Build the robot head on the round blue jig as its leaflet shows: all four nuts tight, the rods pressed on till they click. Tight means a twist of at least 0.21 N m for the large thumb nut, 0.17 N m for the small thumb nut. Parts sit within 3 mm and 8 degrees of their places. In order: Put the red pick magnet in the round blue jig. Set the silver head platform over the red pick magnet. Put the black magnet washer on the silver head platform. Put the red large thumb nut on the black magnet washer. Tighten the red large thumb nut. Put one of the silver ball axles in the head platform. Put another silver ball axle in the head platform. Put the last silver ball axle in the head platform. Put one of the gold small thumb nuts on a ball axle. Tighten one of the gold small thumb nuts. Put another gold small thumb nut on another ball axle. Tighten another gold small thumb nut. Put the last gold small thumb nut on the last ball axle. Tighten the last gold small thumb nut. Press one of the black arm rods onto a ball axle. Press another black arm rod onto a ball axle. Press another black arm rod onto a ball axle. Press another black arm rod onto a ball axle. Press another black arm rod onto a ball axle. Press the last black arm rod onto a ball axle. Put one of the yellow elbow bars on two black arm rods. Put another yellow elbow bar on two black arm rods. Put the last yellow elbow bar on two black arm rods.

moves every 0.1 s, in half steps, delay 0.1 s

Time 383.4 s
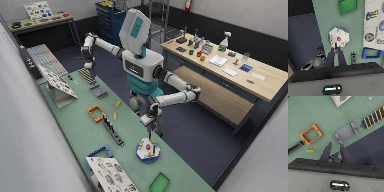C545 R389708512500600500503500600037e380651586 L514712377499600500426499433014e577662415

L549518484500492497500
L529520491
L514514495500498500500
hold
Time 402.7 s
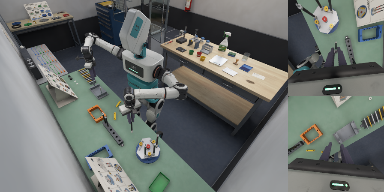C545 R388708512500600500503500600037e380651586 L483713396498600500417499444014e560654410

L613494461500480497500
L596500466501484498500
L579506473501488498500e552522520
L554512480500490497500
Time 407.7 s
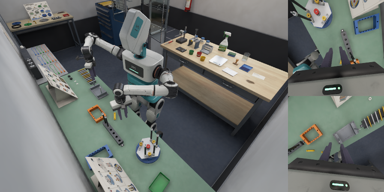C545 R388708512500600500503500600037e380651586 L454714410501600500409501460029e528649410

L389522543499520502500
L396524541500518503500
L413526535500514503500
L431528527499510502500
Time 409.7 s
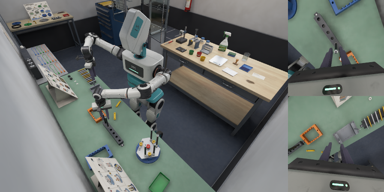C545 R388708512500600500503500600037e380651586 L425736421500600500403500475029e499660417

L499500502502500501471
hold
L500500500500500500500
hold
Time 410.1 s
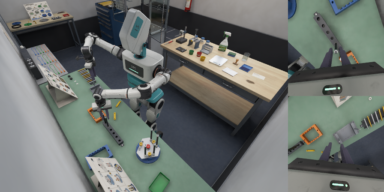C545 R388708512500600500503500600037e380651586 L425736421500600500403500475025e499660417

hold
hold
L500496500
L500480500
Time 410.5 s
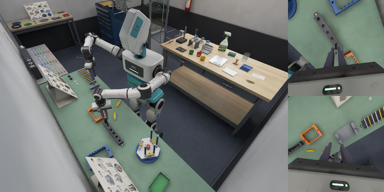C545 R388708512500600500503500600037e380651586 L425736421500600500403500475014e499660417

L500460500
L500442500e501468508
L500434500
L500442500
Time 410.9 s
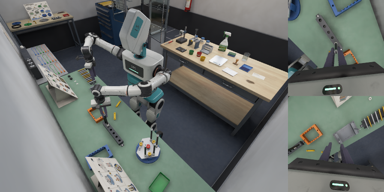C545 R388708512500600500503500600037e380650586 L425725421500600500403500475014e500654418

L500456500
L500476500
hold
hold
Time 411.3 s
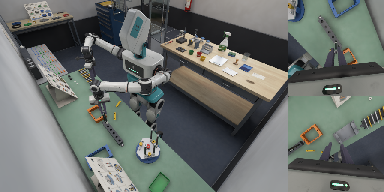C545 R388708512500600500503500600037e380651586 L425719421500600500403500475014e500652419

hold
L522498484500496500500
L546494464500492500500
L567492445500488500500
L583490434500484500500
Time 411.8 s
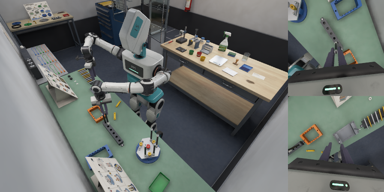C545 R388708512500600500503500600037e380651586 L433718414500600500405499470014e509651415

L592488428500480500500e588492470
L597488424501476498500e588492477
L597488424501476498500
L595488423501476498500
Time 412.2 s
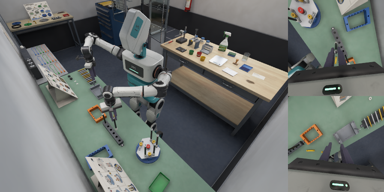C545 R388708512500600500503500600037e380651586 L451715400499600500410499456014e529650409

L595486423500474497500
L597488424500474497500
L596490426498476499500
L590494427498480499500e562508503
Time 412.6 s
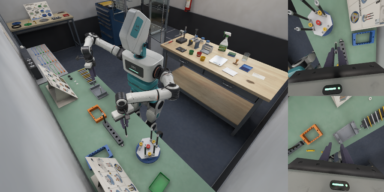C545 R388708512500600500503500600037e380651586 L475713382499600500421500438014e546653408

L577500438498484499500e546504504
L562506451501488498500
L542512466500492500500
L525518479498494499500
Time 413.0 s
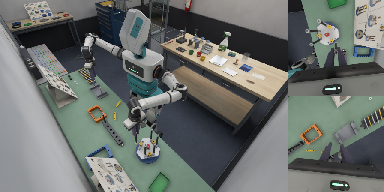C545 R388708512500600500503500600037e380651586 L488713371499600501427500431014e554654408

L511512491
hold
L500500500
hold
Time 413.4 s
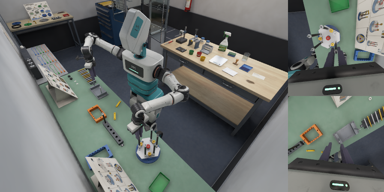C545 R388708512500600500503500600037e380651586 L491715370500600500429500430014e555655408

hold
L500510500
L498520499
L498524499
L500522500
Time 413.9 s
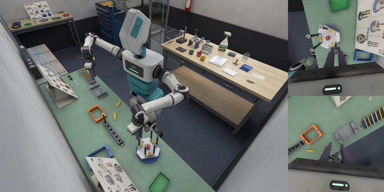C545 R388708512500600500503500600037e380651586 L491719369500600500429500430014e555656408

L500518500
L500516500
L500514500
L500514500
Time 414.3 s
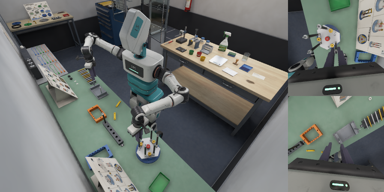C545 R388708512500600500503500600037e380651586 L491722369500600500429500430014e555658407

L500514500
L500512500
L498512499
L498510499
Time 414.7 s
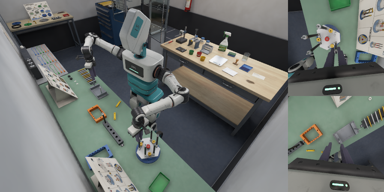C545 R389708512500600500503500600037e380651586 L491724369500600500429500430014e555658407

L500504500
L500496500
hold
hold
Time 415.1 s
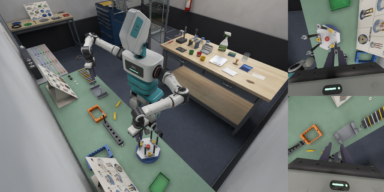C545 R388708512500600500503500600037e380651586 L491724369500600500429500430014e556658407

hold
L498498499500500500514
L498500499
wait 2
L500502500
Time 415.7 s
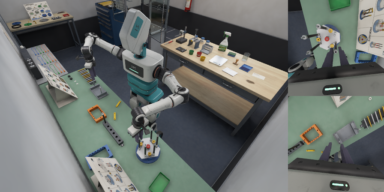C545 R388708512500600500503500600037e380651586 L490723369500600500429500430028e555658407

L502502501
hold
hold
hold
L500474500
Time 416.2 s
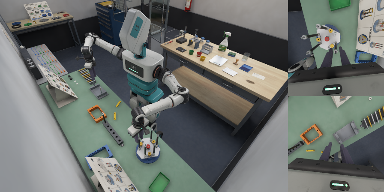C545 R388708512500600500503500600037e380651586 L491724369500600500429500430028e555659407

L498446503
L482426514500504500500e483464507
L463426530500510500500
L437452553500516500500
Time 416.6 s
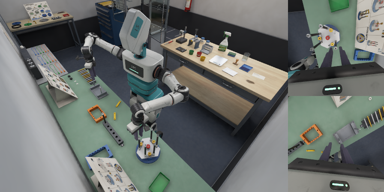C545 R389708512500600500503500600037e380651586 L488712371499600500427499431028e552652409

L417486571501520498500
L408506576501524498500
L406514578500526500500
L406518578500528500500e432492505
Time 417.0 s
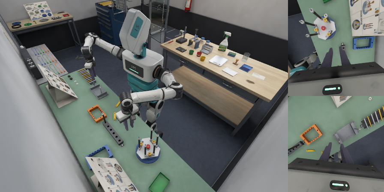C545 R388708512500600500503500600037e380651586 L470709386500600500417500444028e539650408

L408520576502528501500e427492509
L408520576502528501500e425496512
L408518576500530503500
L409520577500528503500
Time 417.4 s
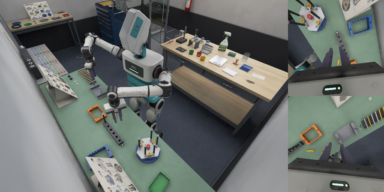C545 R388708512500600500503500600037e380650586 L449713403500600500407500463028e522649411

L409520577502526501500
L409522575500524500500
L414524571499522502500
L429526560499518502500
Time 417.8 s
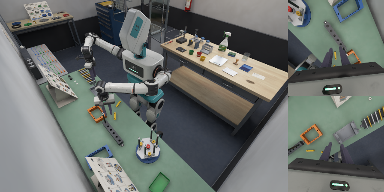C545 R388708512500600500503500600037e380650586 L430717420501600500402501482028e502651418

L444526546500514503500
L460526531500510503500e465510521
L477524518
L490514507500502500500
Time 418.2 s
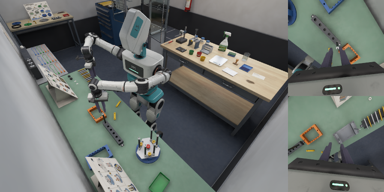C545 R388708512500600500503500600037e380650586 L419723429500600500400500492028e493654423

hold
L500500500
hold
hold
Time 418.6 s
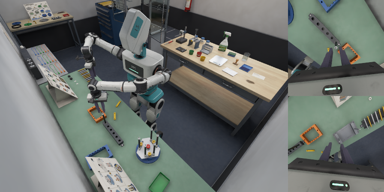C545 R388708512500600500503500600037e380651586 L418724430500600500400500492028e493655423

L500516500
L502534501
L502544501
L500544500
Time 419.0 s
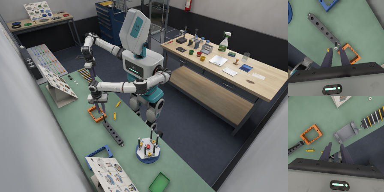C545 R388708512500600500503500600037e380651586 L418730430500600500400500492028e492657422

L500538500
L500526500
L500512500
hold
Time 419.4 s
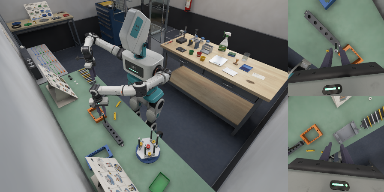C545 R388708512500600500503500600037e380651586 L418736430500600500400500492028e492660422

hold
L500500500500500500472
hold
hold
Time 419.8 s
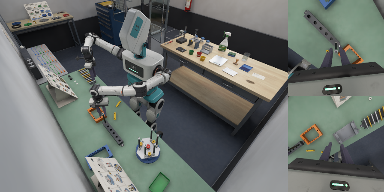C545 R388708512500600500503500600037e380651586 L418736430500600500400500492014e492660422

hold
L500496500
L500480500
L500460500
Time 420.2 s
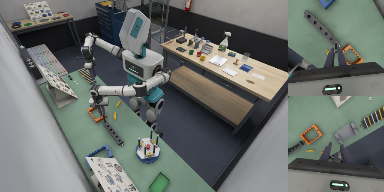C545 R388708512500600500503500600037e380651586 L418735430500600500400500492014e492660422

L500442500
L500434500
L500442500
L500458500
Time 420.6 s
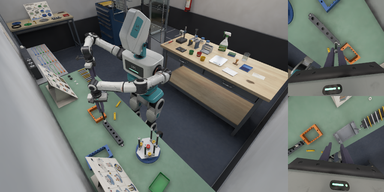C545 R388708512500600500503500600037e380651586 L418722430500600500400500492014e493654423

L500476500
hold
hold
hold
L521498488500498500500
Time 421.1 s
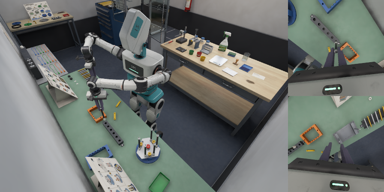C545 R388708512500600500503500600037e380651586 L418719430500600500400500492014e493653424

L546496474500494500500
L569492459502490501500e571482460
L584490449500486500500
L593490444501482498500
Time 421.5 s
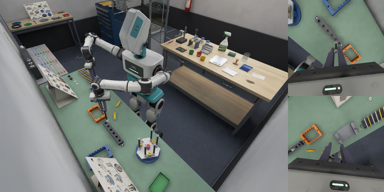C545 R388708512500600500503500600037e380651586 L432717421499600500401499485014e507650416

L598490443501480498500
L601490440501480498500
L601488440500478497500
L599490441500476497500e594500487
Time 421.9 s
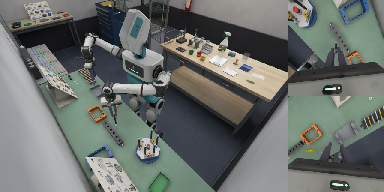C545 R388708512500600500503500600037e380651586 L451715410499600500404499472014e529650409

L599490441501478498500e592502493
L599488441501478498500e591508497
L599490441500478497500e585512502
L597492442498480499500e580514506
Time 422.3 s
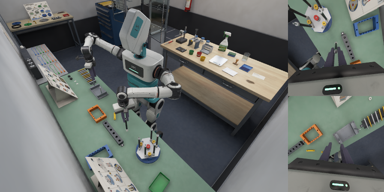C545 R388708512500600500503500600037e380651586 L473713397499600500410499456014e549651408

L589496446500484500500e571518507
L576502454501488498500e556518508
L563508461500490497500e541516508
L543514475498494499500
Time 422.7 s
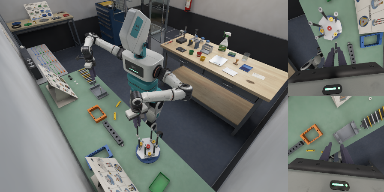C545 R389708512500600500503500600037e380651586 L491713387499600501416500446014e563655410

L525516486498496499500
L510512493
hold
hold
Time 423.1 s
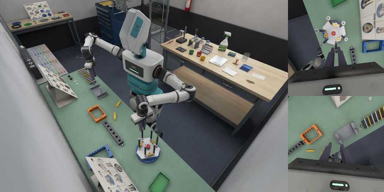C545 R388708512500600500503500600037e380651586 L496715384500600500417500443014e565657411

hold
L500500500
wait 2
L500510500
L500520500
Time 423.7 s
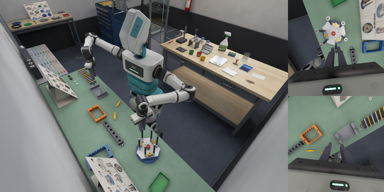C545 R388708512500600500503500600037e380651586 L496716384500600500417500444014e565657411

L500524500
L500522500
L500518500
L502516501
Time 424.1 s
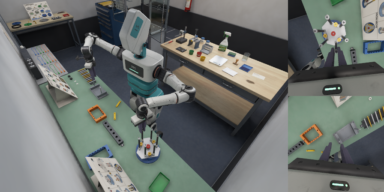C545 R388708512500600500503500600037e380651586 L496721384500600500417500444014e566659410

L500514500
L500514500
L500514500
L500514500
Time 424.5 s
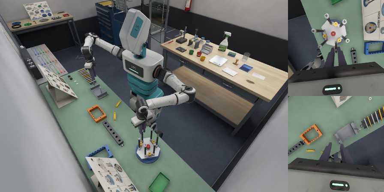C545 R388708512500600500503500600037e380651586 L496723384500600500417500444014e566660410

L500514500
L500512500
L501506498
L500498500
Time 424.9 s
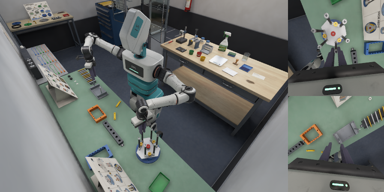C545 R388708512500600500503500600037e380651586 L496723384500600500417500444014e566660410

L500496500
hold
hold
L500498500500500500515
L500500500
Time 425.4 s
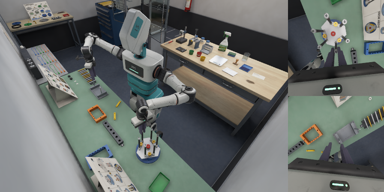C545 R388708512500600500503500600037e380651586 L496723384500600500417500444014e566660410

hold
L500502500
hold
hold
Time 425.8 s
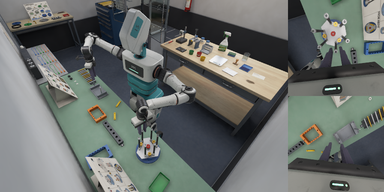C545 R388708512500600500503500600037e380651586 L496724384500600500417500444029e566660410

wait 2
L500474500
L498448503500500500504
L485436517500502500500e486472502
L471442533500504500500e479468502
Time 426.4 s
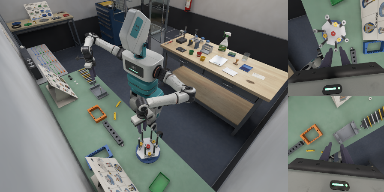C545 R388708512500600500503500600037e380651586 L495716384500600500417499444029e565657410

L449476557500508500500e465474497
L432518574501512498500e454486492
L428544579501514498500e447494488
L428552579502514501500e444498489
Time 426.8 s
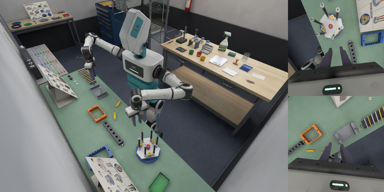C545 R388708512500600500503500600037e380651586 L483714397501600500414500450033e555653409

L428554579500516503500e438500490
L428554579500516503503e430502491
L429554577502518501500e425504495
L429556577502518501500
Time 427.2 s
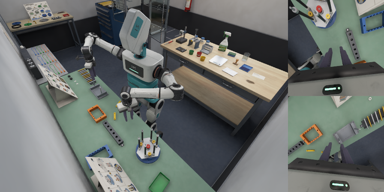C545 R388708512500600500503500600037e380650586 L468726414500600500408500460033e540653407

L429556577502516501500
L429554577500516503503
L429554577500516503494
L431554578502516501500e405518522
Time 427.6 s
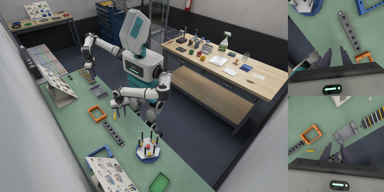C545 R388708512500600500503500600037e380651586 L452738431500600500404500472036e519657409

L434556573500514500500
L439556567499512502504
L447552556500510503500
L459546542500508503500
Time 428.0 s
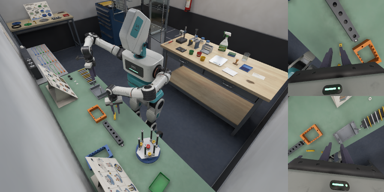C545 R388708512500600500503500600037e380650586 L438750447501600500402501482030e501662416

L474540526500506503500
L487530515
L494516505
hold
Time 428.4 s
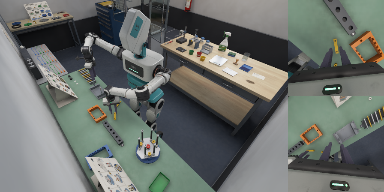C545 R388708512500600500503500600037e380650586 L433758452500600500401500486030e496666418

hold
hold
hold
L501516498
L502532497
